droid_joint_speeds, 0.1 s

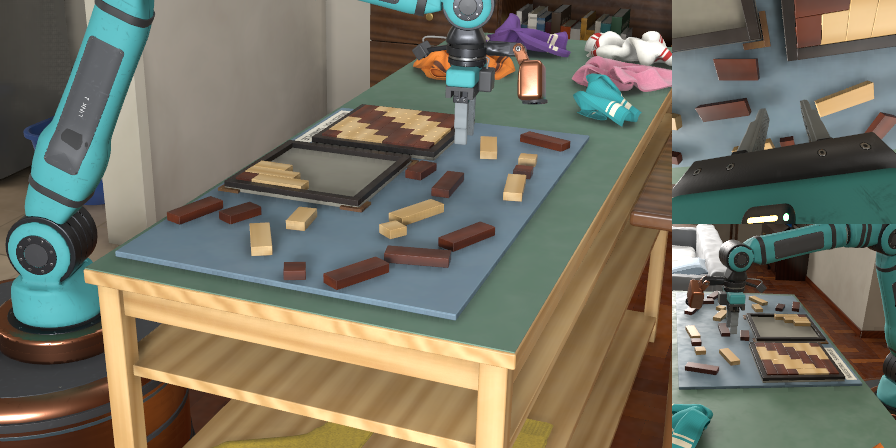R joints 0 19 83 0 78 8, 843 -3 71, 0 0 -100, 14 99 0, 45. Camera 938 -1744 612, -17 91 -38, 98 18 -1

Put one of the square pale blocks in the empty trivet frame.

[-0.06, 0.32, -0.45, -0.01, 0.04, -0.08, 0.59]
